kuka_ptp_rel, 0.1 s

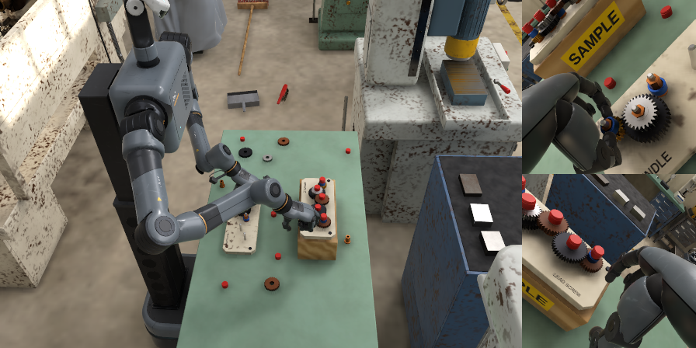R joints 19 69 -54 121 19 -52 65, 510 -221 163, 0 0 -100, 99 12 0, 43, tips 17 6 120, 27 87 121, 6 44 75, -13 40 67. L joints -8 28 -68 109 -32 -61 68, 309 6 32, 0 0 -100, -98 21 0, 8, tips 17 -29 107, 25 -62 108, 6 -45 64, -13 -42 57. Torso joints 858. Base. Camera 528 -1193 1358, -10 71 -70, 99 9 -5

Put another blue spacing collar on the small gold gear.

R: GRIP(43.0)
L: GRIP(0.0)
L: SET_thumb({thumb_x -0.2, thumb_y 2.6, thumb_z 0.6})
L: SET_index({index_x 0.0, index_y -2.7, index_z 1.1})
